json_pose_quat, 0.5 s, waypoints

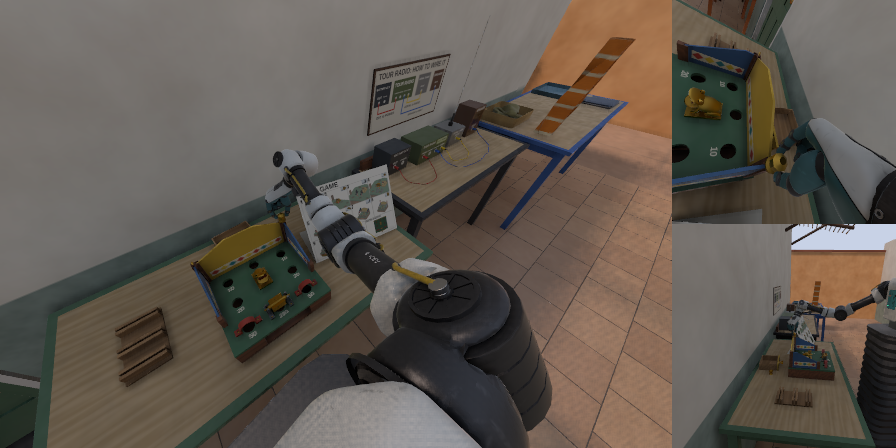R 609 -348 216, 0 -1 -100, 66 75 0, 11, tips 11 28 125, 21 64 126, 7 45 69, -10 42 62, -22 41 56. Base. Head -46 46. Camera 50 -62 784, 48 -50 -72, -72 -70 0
{"arm": {"position": [0.609, -0.348, 0.216], "rotation": [0.002, 0.355, 0.935, -0.003], "gripper": 0.011, "thumb": [0.011, 0.028, 0.125], "index": [0.021, 0.064, 0.126], "middle": [0.007, 0.045, 0.069], "ring": [-0.010, 0.042, 0.062], "little": [-0.022, 0.041, 0.056]}, "base": [0.000, 0.000, 0.000], "head": [-0.800, 0.801]}

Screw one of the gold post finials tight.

{"arm": {"position": [0.609, -0.348, 0.217], "rotation": [0.001, 0.356, 0.935, 0.004], "gripper": 0.018, "thumb": [0.018, 0.023, 0.125], "index": [0.015, 0.068, 0.126], "middle": [0.007, 0.045, 0.068], "little": [-0.021, 0.041, 0.055]}}
